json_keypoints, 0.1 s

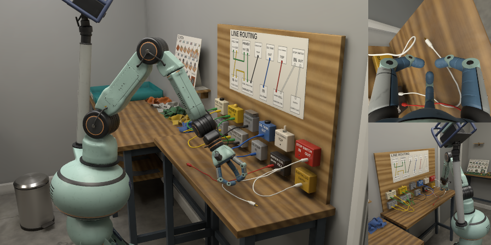R 408 -397 68, 32 -57 -76, -37 66 -65, 25, tips 0 -20 133, 17 10 132, -18 11 132. Base. Camera -231 -1573 714, 33 90 -29, 94 -35 -2
{"arm": {"points": [369.3, -329.3, 158.4, 416.4, -412.1, 82.1, 399.7, -382.6, 52.9], "thumb": [0.0, -20.0, 132.5], "index": [17.4, 10.3, 132.5], "middle": [-18.1, 10.6, 132.2]}, "base": [0.0, 0.0, 0.000]}

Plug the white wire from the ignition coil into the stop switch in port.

{"arm": {"points": [376.7, -345.2, 149.8, 420.8, -429.7, 73.5, 405.1, -399.5, 44.2], "thumb": [0.0, -20.2, 132.6], "index": [17.6, 10.4, 132.6], "middle": [-18.2, 10.7, 132.3]}}
